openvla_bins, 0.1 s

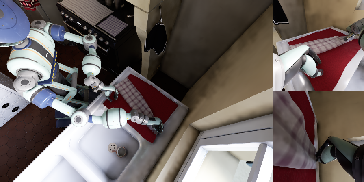R 151 267 882, 36 84 41, 92 -39 -1, 0, tips 13 42 125, 21 49 125, 4 49 125, -12 47 122. L -171 60 953, 14 82 55, -87 37 -33, 21, tips 15 -29 125, 21 -64 126, 4 -64 125, -12 -65 121. Camera 1842, 4 -41 -91

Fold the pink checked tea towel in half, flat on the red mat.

128 127 127 128 128 128 0 127 126 128 128 130 128 128 129 129 128 130 128 128 128 128 128 128 128 55 128 128 128 128 128 128 128 128 128 128 128 128
